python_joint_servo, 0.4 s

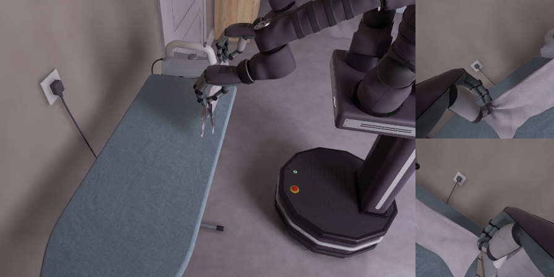R joints -73 47 -41 94 116 -27 -85, 600 156 1046, 39 -1 -92, 92 -2 39, 0, tips 18 42 138, 18 53 142, 5 44 139, -12 42 136, -27 45 121. L joints 52 9 36 109 54 3 -84, 609 387 1044, 39 -1 -92, -92 1 -39, 0, tips 15 -38 138, 21 -51 141, 5 -48 140, -13 -45 136, -28 -47 121. Torso joints 530. Camera 437 1115 1622, 16 -69 -71, -97 -22 -1
right.servo_j([-1.279, 0.818, -0.717, 1.637, 2.025, -0.479, -1.490])
right.gripper.move(0.000)
right.move_thumb(0.018, 0.042, 0.138)
right.move_index(0.018, 0.053, 0.142)
right.move_middle(0.005, 0.044, 0.139)
right.move_ring(-0.012, 0.042, 0.136)
right.move_little(-0.027, 0.045, 0.121)
left.servo_j([0.905, 0.154, 0.628, 1.910, 0.943, 0.058, -1.470])
left.gripper.move(0.000)
left.move_thumb(0.015, -0.038, 0.138)
left.move_index(0.021, -0.051, 0.141)
left.move_middle(0.005, -0.048, 0.140)
left.move_ring(-0.013, -0.045, 0.136)
left.move_little(-0.028, -0.047, 0.121)
torso.move(0.530)

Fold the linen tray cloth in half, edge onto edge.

right.servo_j([-1.245, 0.786, -0.655, 1.615, 2.106, -0.552, -1.581])
right.move_thumb(0.019, 0.069, 0.124)
right.move_index(0.018, 0.030, 0.131)
right.move_middle(0.004, 0.038, 0.135)
right.move_ring(-0.012, 0.043, 0.136)
right.move_little(-0.027, 0.046, 0.121)
left.servo_j([0.596, 0.121, 0.318, 1.915, 0.650, 0.106, -1.141])
left.move_thumb(0.017, -0.052, 0.133)
left.move_index(0.020, -0.040, 0.136)
left.move_middle(0.005, -0.045, 0.138)
